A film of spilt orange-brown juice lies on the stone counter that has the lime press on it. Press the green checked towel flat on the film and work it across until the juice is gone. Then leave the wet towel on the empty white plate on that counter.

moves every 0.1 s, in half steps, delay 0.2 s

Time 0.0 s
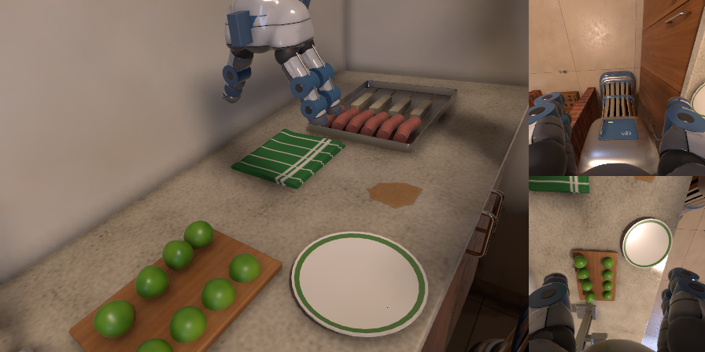C533 R497539350500600500579500438115t500428616i515570617m485570617e566462376 L571551253500600500422500562115t500572616i515429617m485429617e634467288

hold
R501504511500506500500
R501512524500514500500
R502520542500522500500t500502501i500499501m500499501
R503526557500530500500t500505503i500496502m500496502 L501498502
R503530566500534500500t500502500i500499500m500499500
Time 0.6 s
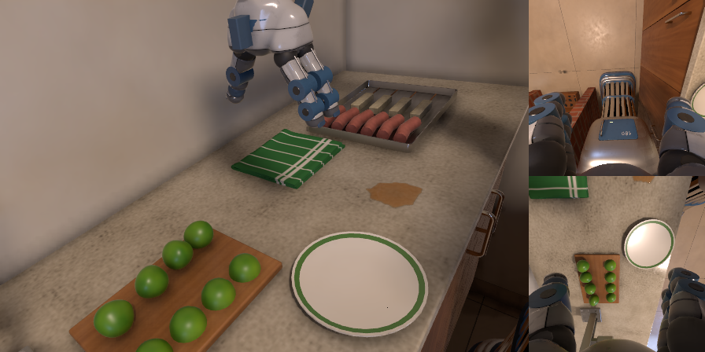C533 R497541355500600500572500431115t500429616i515571617m485571617e567462378 L571551253500600500422500562115t500572616i515429617m485429617e634467288

R503530566500534500500t500505502i500495501m500495501
R503532566500536500500t500498499i500499499m500499499
R503532566500536500500t500501500i500499500m500499500
R503530566500534500500t500507503i500495502m500495502
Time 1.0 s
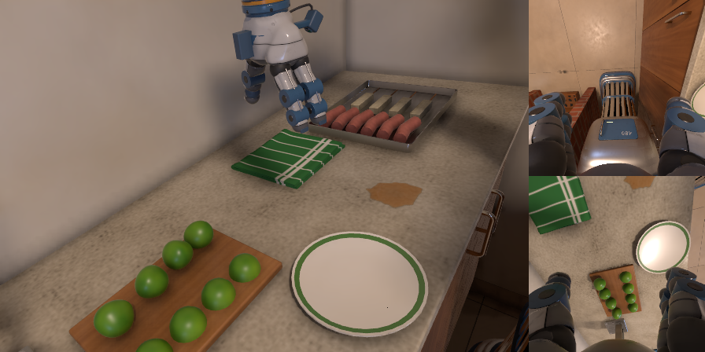C533 R498548370500600500551500414111t500432617i515566619m485566619e567462380 L571551253500600500422500562115t500572616i515429617m485429617e634467288

R503530566500534500500t500501500i500501500m500501500
R503532566500536500500t500504502i500496501m500496501
R503532566501536502500t500496497i500502498m500502498
R503532566501536502500t500499499i500502499m500502499
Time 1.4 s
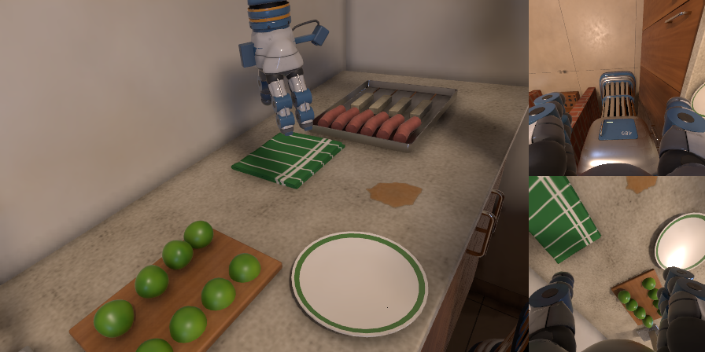C533 R498555385500600500526500403108t500435618i515565619m485565619e566464383 L571551253500600500422500562115t500572616i515429617m485429617e634467288

R503530566500536500500t500505501i500497501m500497501
R503530566500534500500t500501498i500499499m500499499
R503532566500534500500t500501500i500498500m500498500
R503528562500536500500t500506501i500494501m500494501
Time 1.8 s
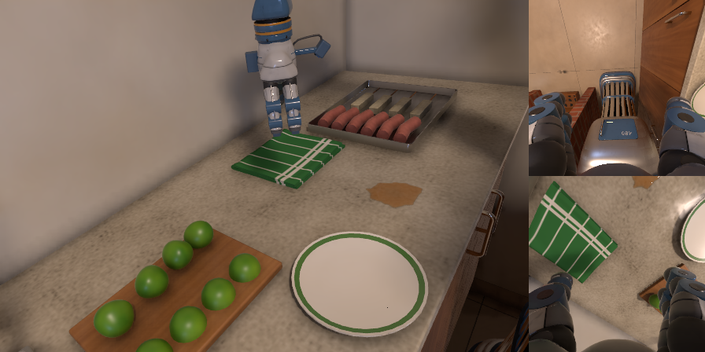C533 R499562399500600500499500400105t500436618i515564619m485564619e563467385 L571551253500600500422500562115t500572616i515429617m485429617e634467288

R503524553500536500500t500500499i500499499m500499499
R503520539500534500500t500501500i500499500m500499500
R502516530502534499500t500507501i500495501m500495501
R502520533501534502500t500499499i500502499m500502499
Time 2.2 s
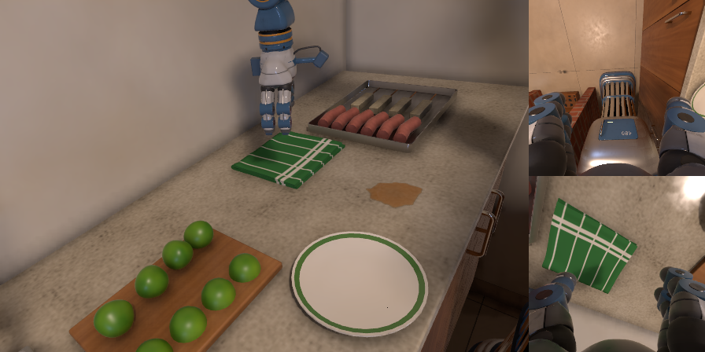C533 R499568411500600499472500404100t500438618i515561619m485561619e559470387 L571551253500600500422500562115t500572616i515429617m485429617e634467288

R503534548501532502500t500503500i500497500m500497500
R504554559500528500500t500496497i500502498m500502498
R501572563500526500500t500501500i500499500m500499500
R502572551500522500500t500507501i500495501m500495501
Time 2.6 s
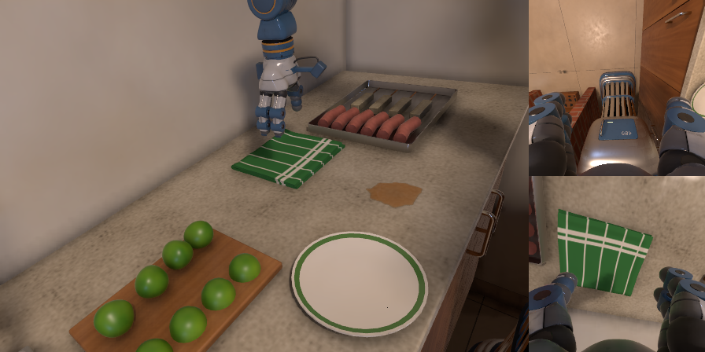C533 R500576421500600500449500414097t500440617i515559619m485559619e554476390 L572551253500600500422500562115t500572616i515429617m485429617e634467288

R502556533500516500500t500501500i500499500m500499500
R502534517500510500500t500505500i500495500m500495500
Rt500498499i500502499m500502499
Rt500495499i500503499m500503499
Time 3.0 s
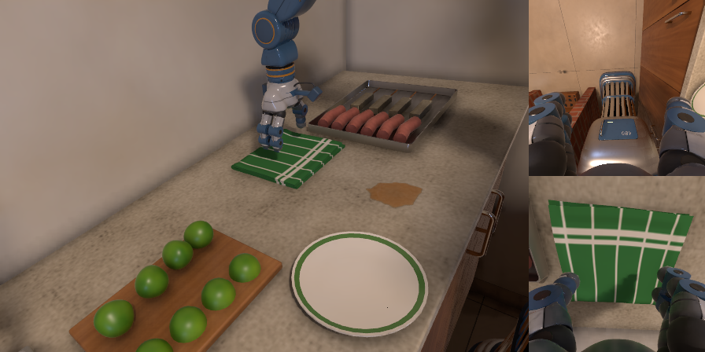C533 R500589429501600500438500421092t500443617i515557619m485557619e547484394 L571551253500600500422500562115t500572616i515429617m485429617e634467288

hold
Rt500496499i500503499m500503499
R502510499
R502524499
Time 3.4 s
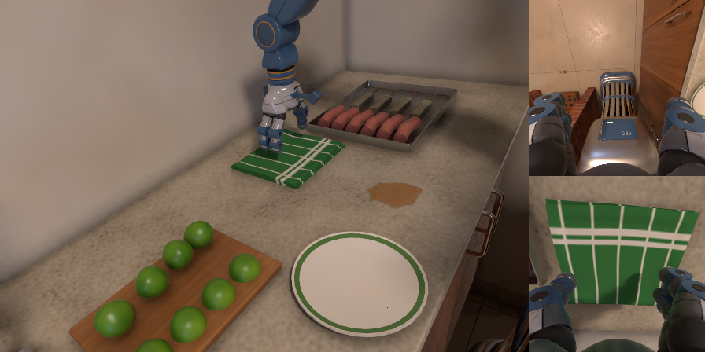C533 R500589429500600500438500422098t500439617i515559618m485559618e547484394 L571551253500600500422500562115t500572616i515429617m485429617e634467288

R502534499
R502534499
R502532499
R503528501
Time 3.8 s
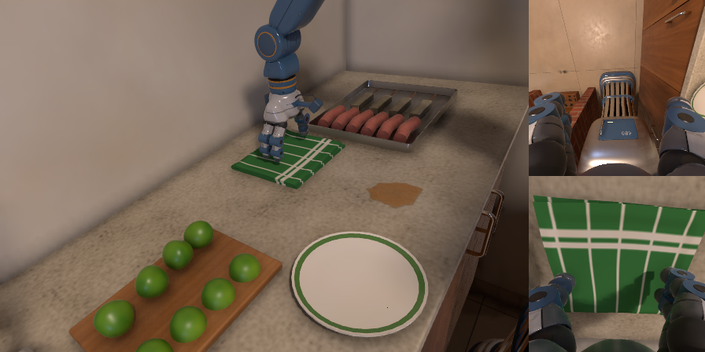C533 R500595429500600500438500421100t500438616i515560617m485560617e545488395 L571551253500600500422500562115t500572616i515429617m485429617e634467288

R501518502
R500508500
hold
Rt500503500i500496500m500496500
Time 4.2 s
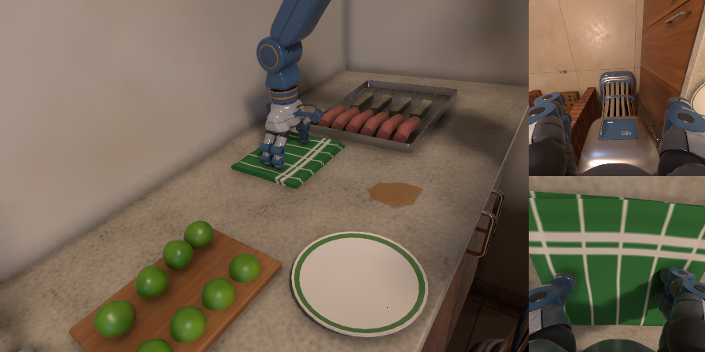C533 R501599429500600500438500421100t500438616i515561617m485561617e544490396 L572551253500600500422500562115t500572616i515429617m485429617e634467288

Rt500504500i500494500m500494500
Rt500508500i500491500m500491500
Rt500512500i500487500m500487500
Rt500512500i500487501m500487501
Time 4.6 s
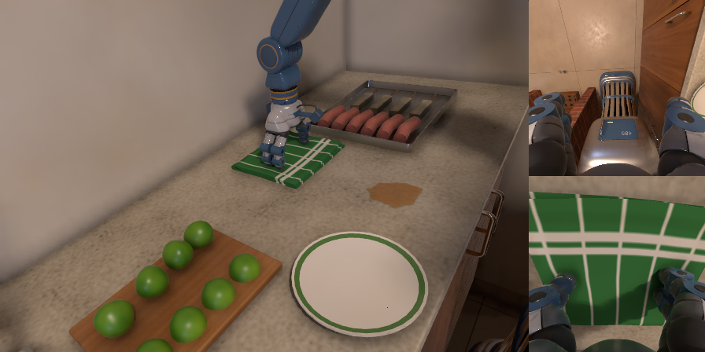C533 R500599429500600500438500421094t500441616i515557617m485557617e544490396 L571551253500600500422500562115t500572616i515429617m485429617e634467288

Rt500512500i500487501m500487501
Rt500512500i500487500m500487500
Rt500512500i500488500m500488500
Rt500512500i500488500m500488500
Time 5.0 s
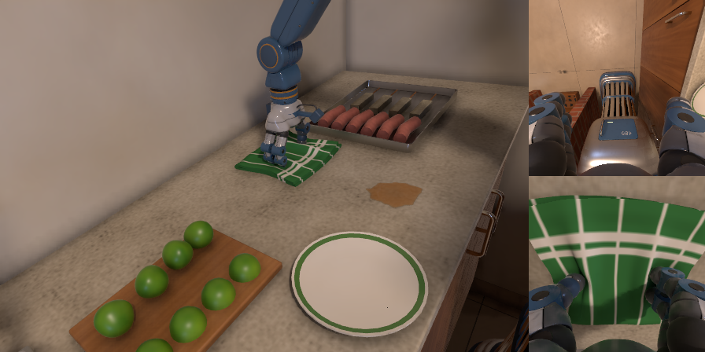C533 R500599429500600500438500421070t500453616i515545618m485546618e544490396 L572551253500600500422500562115t500572616i515429617m485429617e634467288

Rt500512500i500488500m500488500
Rt500512500i500488500m500488500
Rt500513500i500488500m500488500
Rt500506500i500494500m500494500
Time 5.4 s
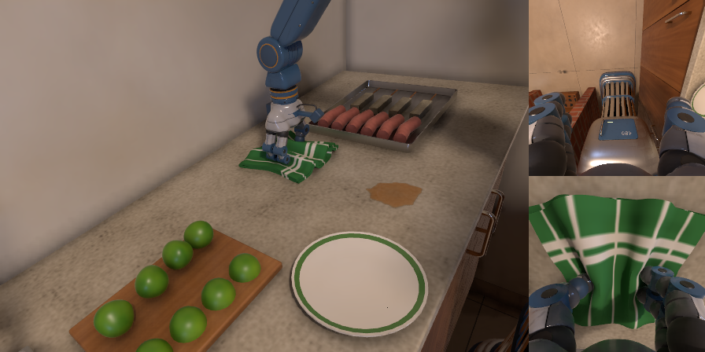C533 R500599429500600500438500422046t500465616i515534618m485534618e544490396 L572551253500600500422500562115t500572616i515429617m485429617e634467288

Rt500506500i500494500m500494500
R500504500t500506500i500494500m500494500
R500504500500500500500
Rt500506500i500494500m500494500
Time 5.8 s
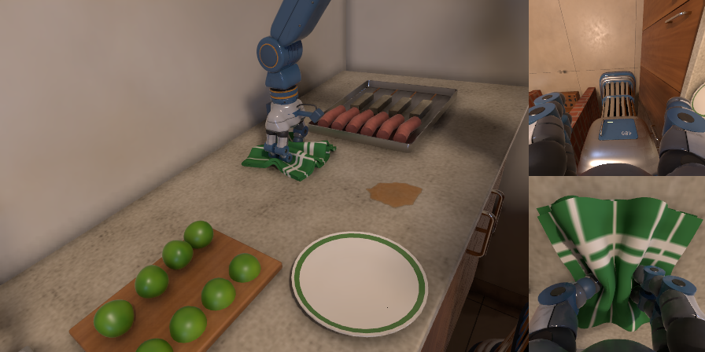C533 R500599429500600500438500422032t500472616i515527618m485527618e544490396 L572551253500600500422500562115t500572616i515429617m485429617e634467288

R502502499t500506499i500494499m500494499
R502500499t500506499i500494499m500494499
R500492500t500506499i500494499m500494499
R500480500t500506500i500494500m500495500
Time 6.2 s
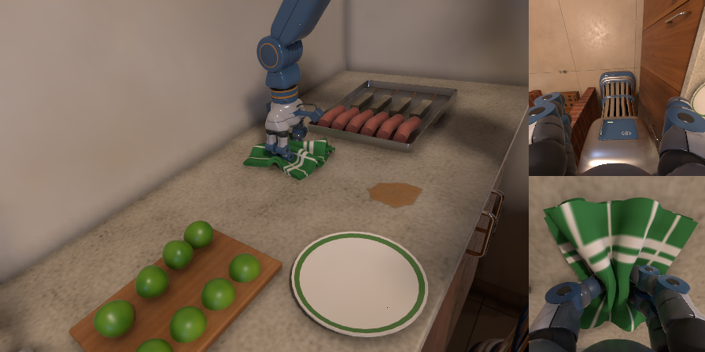C533 R501599429500600500438500422021t500478616i515521618m485521618e544490396 L571551253500600500422500562115t500572616i515429617m485429617e634467288

R500468500m500495500
R502456499t500506500i500494500m500494500
R500442500t500502499i500491502m499492501
R500432500i500491501m499491501
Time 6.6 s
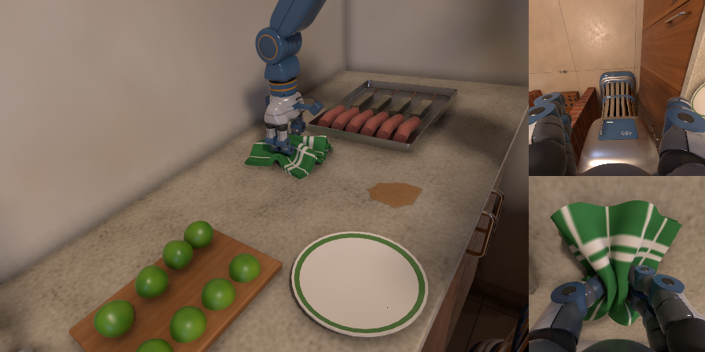C533 R501592429500600500438500421015t500481617i515518619m485518619e546486395 L571551253500600500422500562115t500572616i515429617m485429617e634467288

R501442502i500489499m499490500
R501460502m500490498
R498480501i500492497
Rm500493497
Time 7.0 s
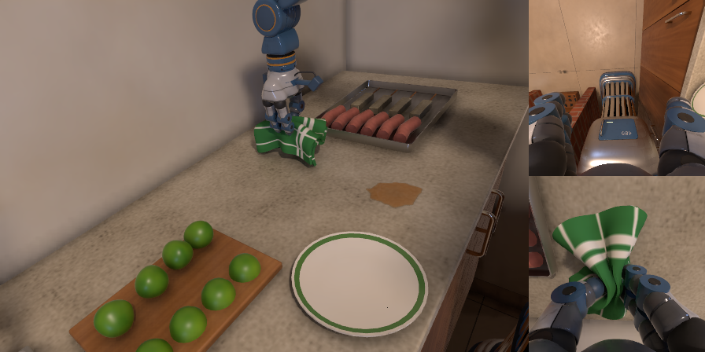C533 R501580429500600500438500422010t500480617i515512621m485513621e551479393 L572551253500600500422500562115t500572616i515429617m485429617e634467288

hold
hold
R517498482
R537498462i501499500
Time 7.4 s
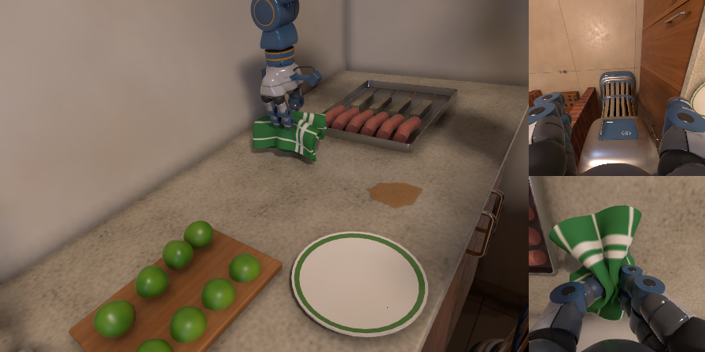C533 R500579429500600500438500422009t500479617i515510621m485510621e551479393 L571551253500600500422500562115t500572616i515429617m485429617e634467288

R554496444499500498500m500498499
R567496430t500511495i501492497m500493497
R571496424t500517490i500485492m500486492
R572496423501500497500t500522485i500480488m500481488
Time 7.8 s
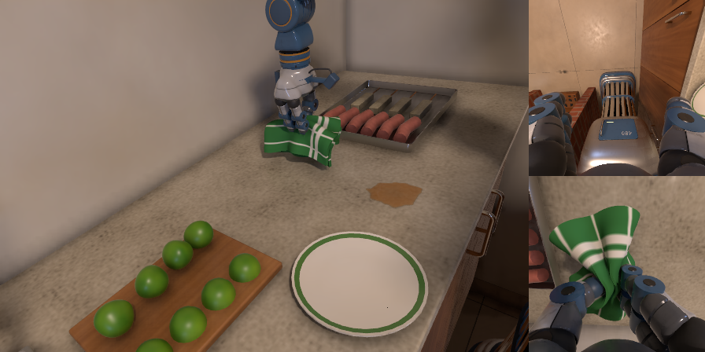C533 R511579417501600500438500421009t500479617i515510621m485511621e559471389 L571551253500600500422500562115t500572616i515429617m485429617e634467288

R572494423
R572494423499500498500
R571496424498500496500t500519487
R570502427
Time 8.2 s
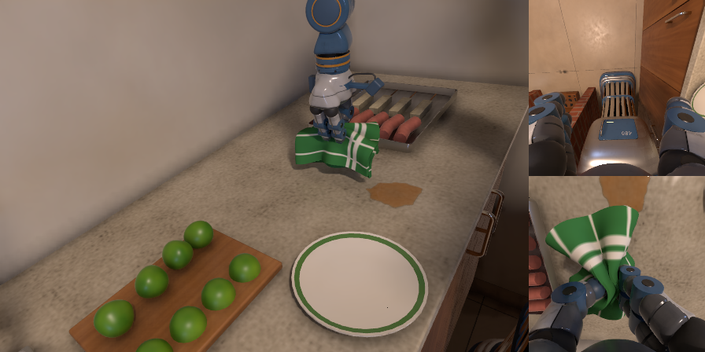C533 R527578400501600500438501422004t500482616i514508620m485508620e571462386 L571551253500600500422500562115t500572616i515429617m485429617e634467288

R563522435
R549548447499500498500
R527568470
R509576491
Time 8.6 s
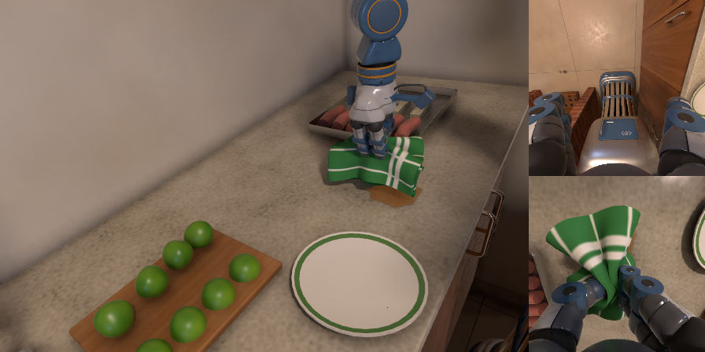C533 R541583386503600499438501421004t500482616i514508619m485508620e574460385 L572551253500600500422500562115t500572616i515429617m485429617e634467288

R501566502
R502548504
R514524513
R525508525
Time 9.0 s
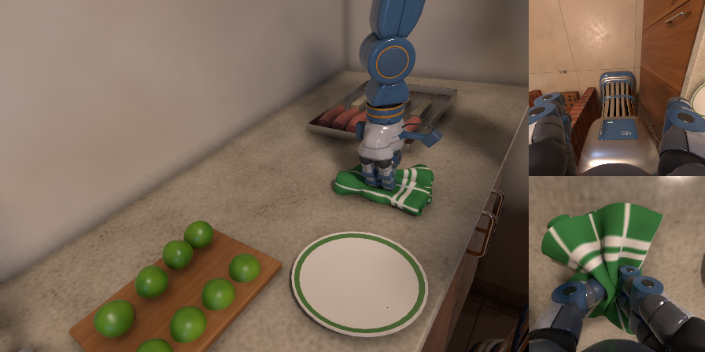C533 R542597385503600499438501421003t500482616i514507619m486508620e560468383 L571551253500600500422500562115t500572616i515429617m485429617e634467288

R531508533
R530508536
R531508538
R533506537
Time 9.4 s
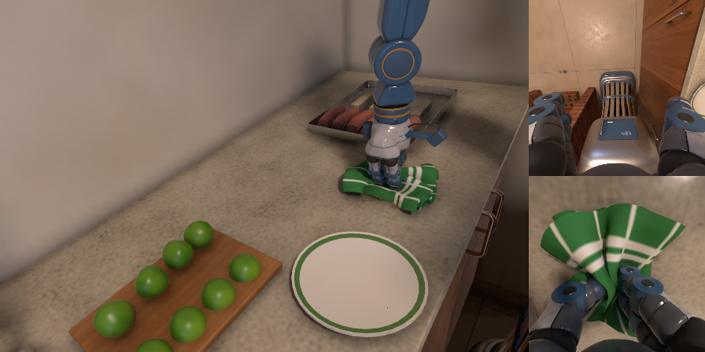C533 R547598390503600499438501421003t500482616i514507619m486508620e562468387 L571551253500600500422500562115t500572616i515429617m485429617e634467288

R532506535
R527508529
R510508502
R490506473
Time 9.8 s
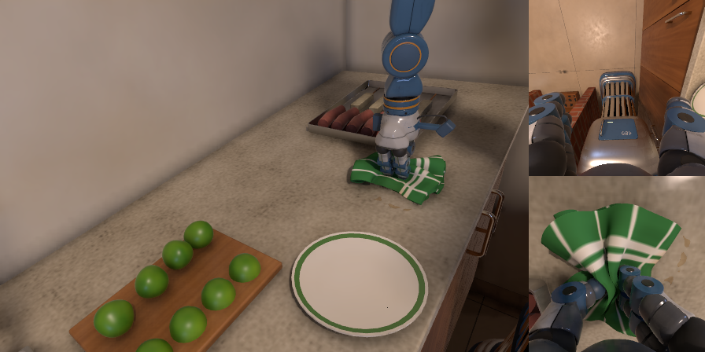C533 R553598397503600499438501421003t500482616i514507619m485508620e565467392 L572551253500600500422500562115t500572616i515429617m485429617e634467288

R478506458
R472506451
R471506450
R471506450
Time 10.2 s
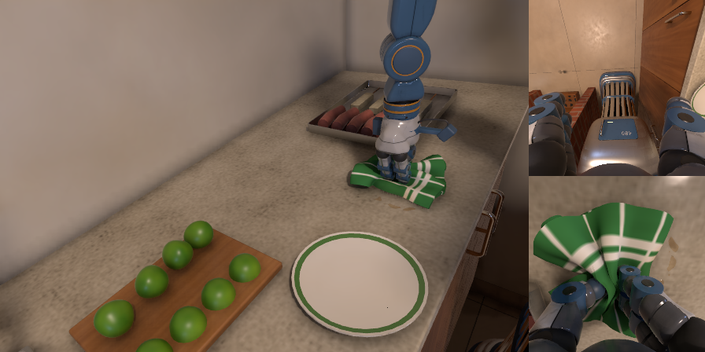C533 R550598389503600499438502422003t500482616i514507619m485508619e562468386 L572551253500600500422500562115t500572616i515429617m485429617e634467288

R471504450
R474504451
R475506452
R475506457
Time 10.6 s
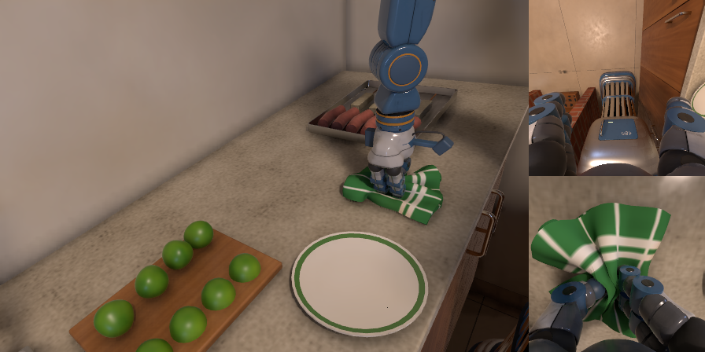C533 R544598379504600500438502422003t500482616i514507619m485508619e559468378 L572551253500600500422500562115t500572616i515429617m485429617e634467288

R483506473
hold
hold
R498504496
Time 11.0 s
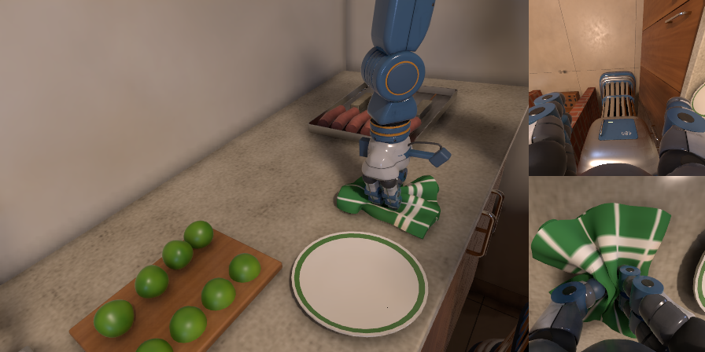C533 R541598374504600500438502422003t500482616i514507619m485508619e557468375 L572551253500600500422500562115t500572616i515429617m485429617e634467288

hold
hold
R497482495
R495458491
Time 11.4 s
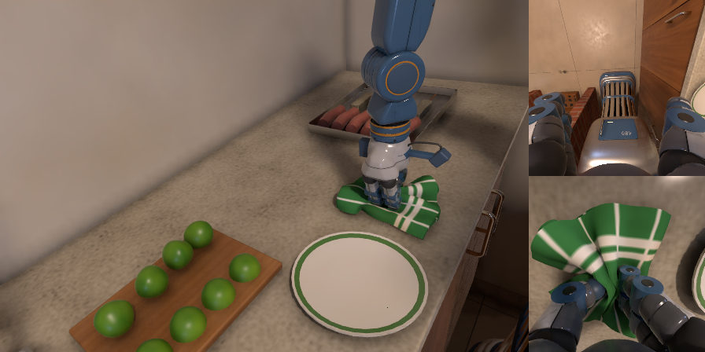C533 R541598373503600500438502422003t500482616i514507619m485508619e557468375 L572551253500600500422500562115t500572616i515429617m485429617e634467288

R493430486
R490414476
R477426453
R462450432
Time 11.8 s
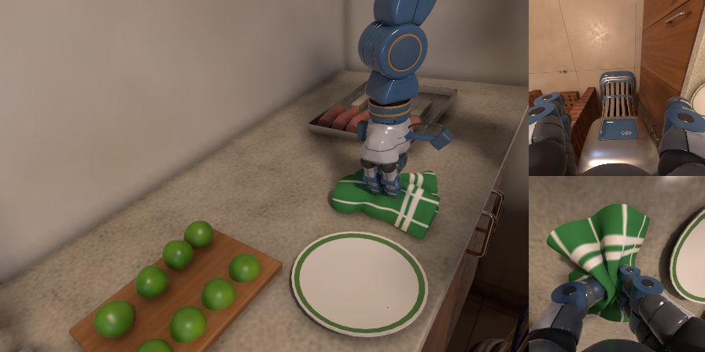C533 R539584370503600499438501421003t500482616i515507619m485508619e571460379 L571551253500600500422500562115t500572616i515429617m485429617e634467288

R453476416501500502500
R452492410
R454498409501500502500
R455500411499500503500
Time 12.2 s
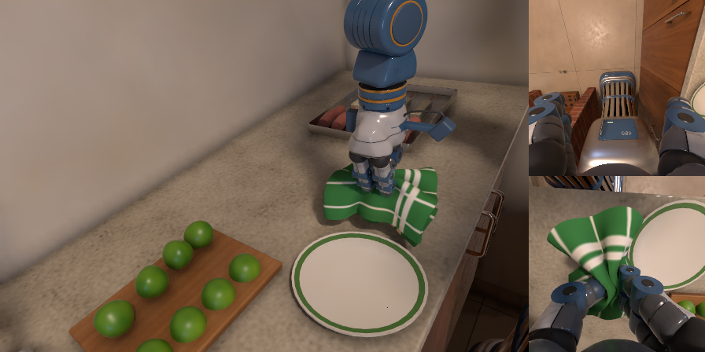C533 R530577353502600500438501421003t500482616i515507619m485508619e569460373 L571551253500600500422500562115t500572616i515429617m485429617e634467288

R454506413499500503500
R458512420
R472526447499500503500
R487536475
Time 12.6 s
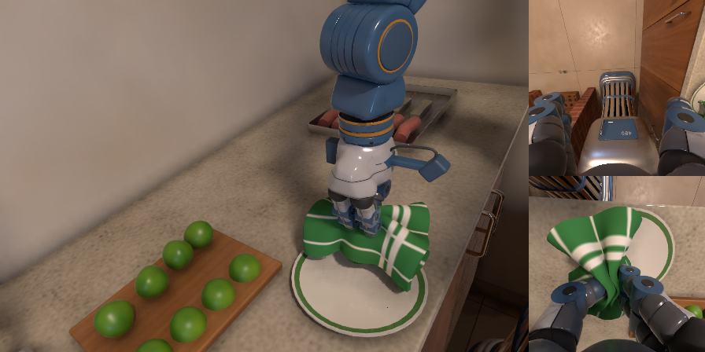C533 R520579333501600500438501422003t500482616i515507619m485508619e562465359 L571551253500600500422500562115t500572616i515429617m485429617e634467288

R497524495
hold
R501500502
hold
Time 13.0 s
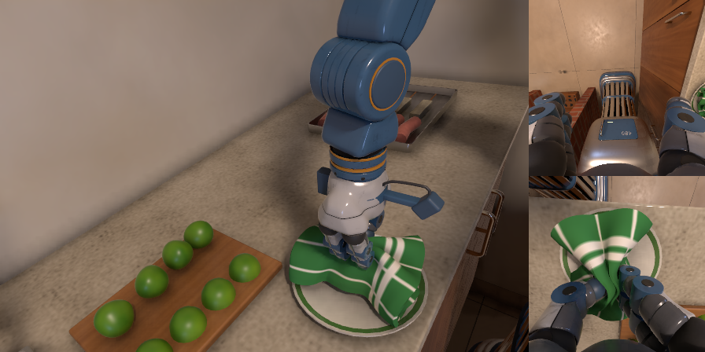C533 R518584330500600500438500422003t500482616i515507619m485508619e559468355 L571551253500600500422500562115t500572616i515429617m485429617e634467288

hold
hold
hold
hold
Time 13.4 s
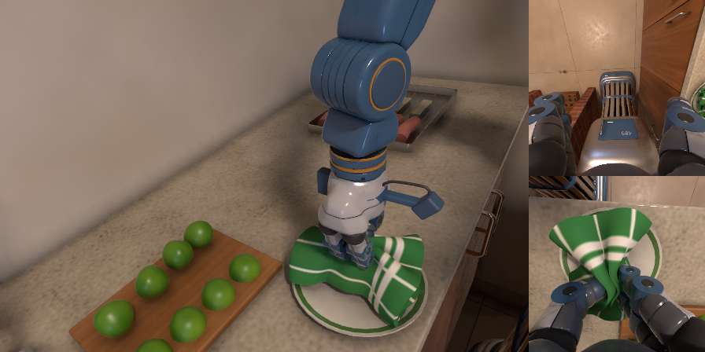C533 R518584330500600500438500422003t500482616i515507619m485508619e559468355 L571551253500600500422500562115t500572616i515429617m485429617e634467288

R500512500
R499528498
R499536498
R499536498
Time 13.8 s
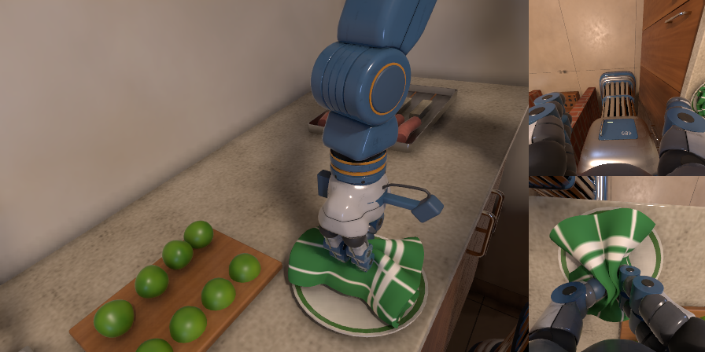C533 R518587330500600500438500422003t500482616i515507619m485508619e557470353 L571551253500600500422500562115t500572616i515429617m485429617e634467288

R500532500
R501526502i501484490m500484490
R501514502t500511492i501493495m500493495
Rt500496498i501511499m499511499
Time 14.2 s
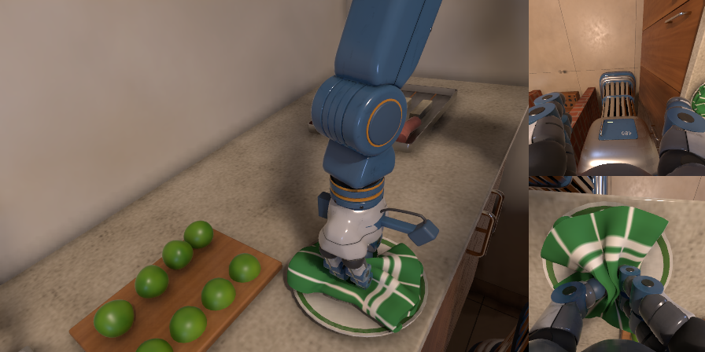C533 R518594330500600500438500422003t500482616i515507619m485508620e553474350 L571551253500600500422500562115t500572616i515429617m485429617e634467288

Rt500485500i500523499m499523498
Rt500483500i500523498m500520497
Rt500483501i500524497m500523497
Rt500487500i500520496m500518497
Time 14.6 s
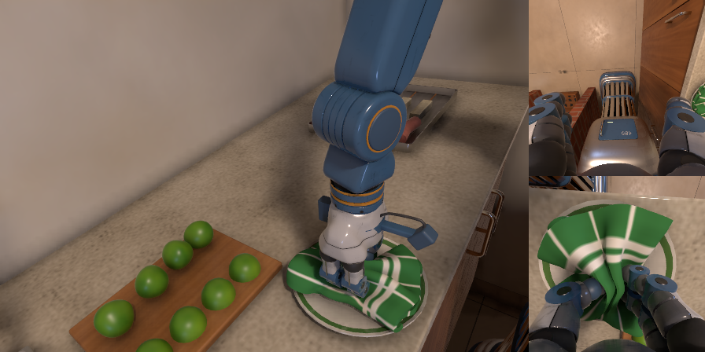C533 R518595330500600500438500422026t500473615i515521619m485521618e553474350 L571551253500600500422500562115t500572616i515429617m485429617e634467288

Rt500495501i500515496m500509500
R500496500i500507499
R500478500t500500501i500501501m500502501
R500456500t500500499i500501502
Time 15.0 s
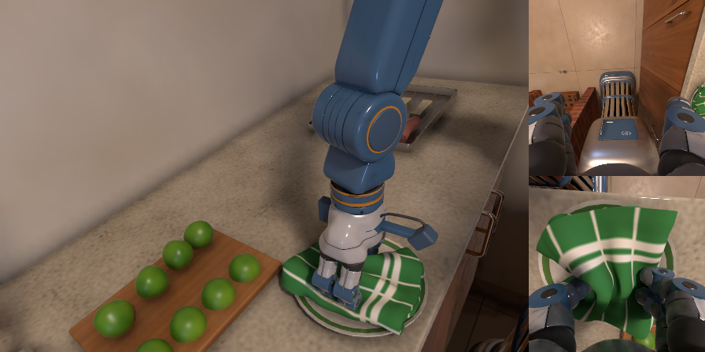C533 R518595330500600500438500422052t500462616i515539615m485536616e553474350 L571551253500600500422500562115t500572616i515429617m485429617e634467288

R501438502t500498500i500502502m500503501
R501424502i500501501
R500410500t500491500i500506501m500508500
R500404500t500496500i500501500m500503500
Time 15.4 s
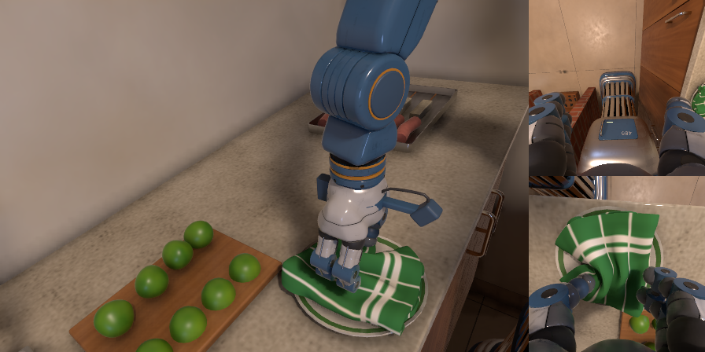C533 R518582330500600499438499422055t500461616i515540617m485538617e560467356 L571551253500600500422500562115t500572616i515429617m485429617e634467288

R501420502t500492500i500506500m500508500
R500442500t500489500i500510500m500511500
R500470500t500484500i500515500m500516500 L500500500
Rt500482500i500518500m500517500
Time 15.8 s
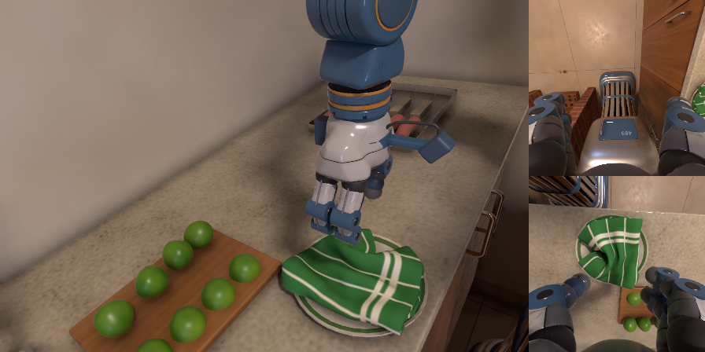C533 R518564330500600499438499422068t500454616i515545617m485544618e568461364 L572551253500600500422500562115t500572616i515429617m485429617e634467288

R500500500t500481500i500519500m500518500
Rt500486500i500514500m500514500
hold
Rt500495498i500505499m500506499
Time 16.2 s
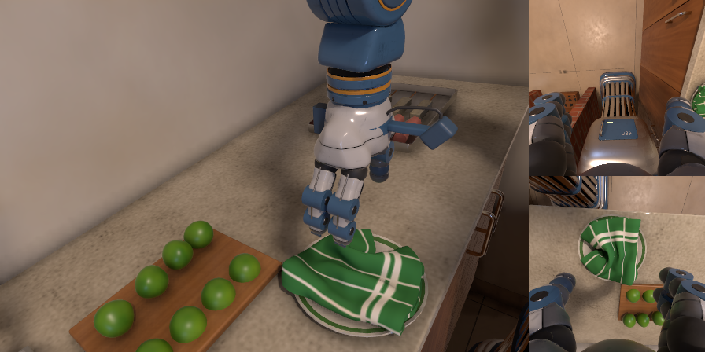C533 R518563330500600500438500422109t500433617i515565618m485564618e568461364 L571551253500600500422500562115t500572616i515429617m485429617e634467288

Rt500498499
Ri500502500
Rt500499500
Rm500501500
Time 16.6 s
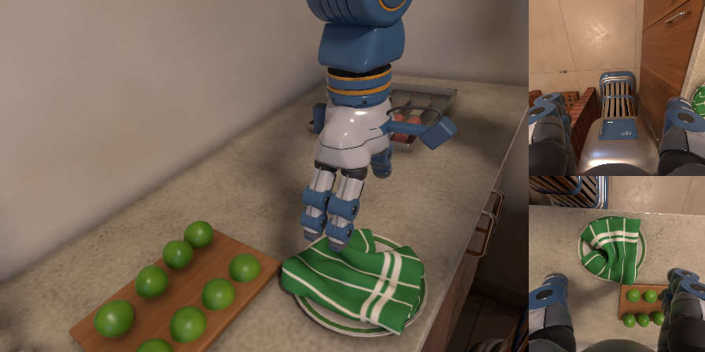C533 R518563330500600500438500422115t500429616i515570617m485570617e568461364 L571551253500600500422500562115t500572616i515429617m485429617e634467288

hold
hold
hold
hold
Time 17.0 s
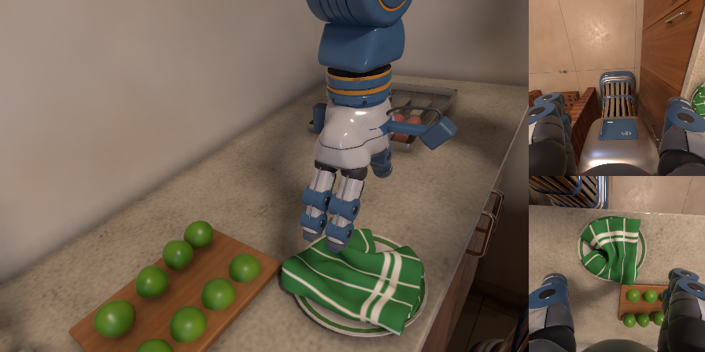C533 R518563330500600500438500422115t500428616i515571617m485571617e568461364 L571551253500600500422500562115t500572616i515429617m485429617e634467288

hold
hold
hold
hold
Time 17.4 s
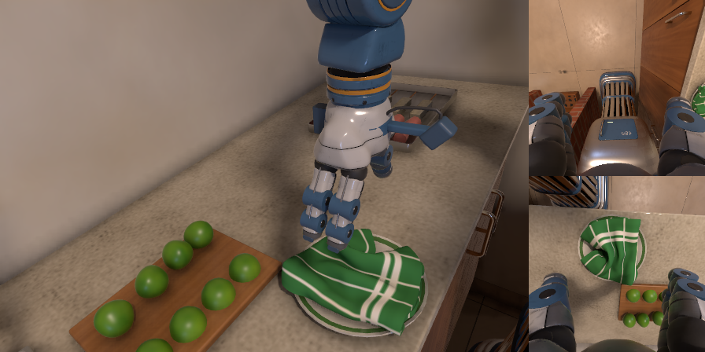C533 R518563330500600500438500422115t500428616i515571618m485571617e568461364 L571551253500600500422500562115t500572616i515429617m485429617e634467288

hold
hold
hold
hold
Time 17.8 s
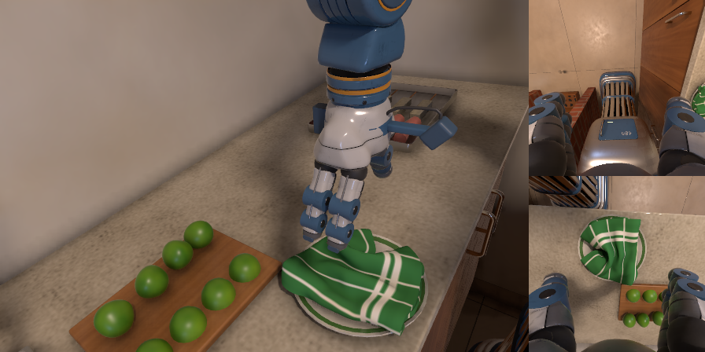C533 R518563330500600500438500422115t500428616i515571618m485571617e568461364 L571551253500600500422500562115t500572616i515429617m485429617e634467288

done
